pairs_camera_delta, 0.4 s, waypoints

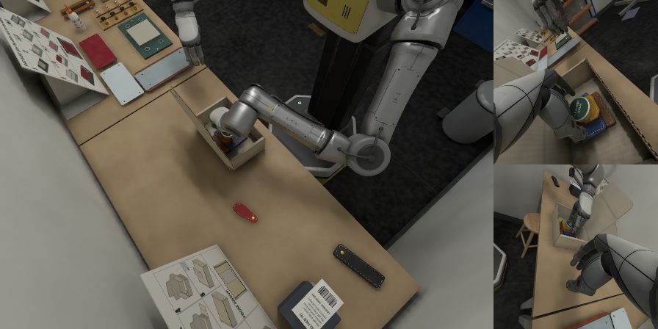R -174 -395 960, 5 40 91, 12 91 -40, 31, tips 15 27 134, 25 74 136, 7 74 135, -11 74 131. L -68 -121 923, 4 39 92, 65 69 -32, 52, tips 11 -4 134, 16 -98 135, 7 -47 80, -11 -44 72. Base. Camera 1654, -5 -40 -91

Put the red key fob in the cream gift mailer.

R: position x=+0 y=+0 z=+0 grip=+1 thumb thumb_x=+0 thumb_y=+0 thumb_z=+0 index index_x=+0 index_y=+0 index_z=+0 | L: position x=+8 y=-11 z=-45 rotation rx=-0.1 ry=-0.2 rz=-0.7 grip=+1 thumb thumb_x=+0 thumb_y=+0 thumb_z=+0 index index_x=+0 index_y=+0 index_z=+0 middle middle_x=+0 middle_y=+0 middle_z=+0 ring ring_x=+0 ring_y=+0 ring_z=+0 | base forward=+0 left=+0 turn_left=+0.0
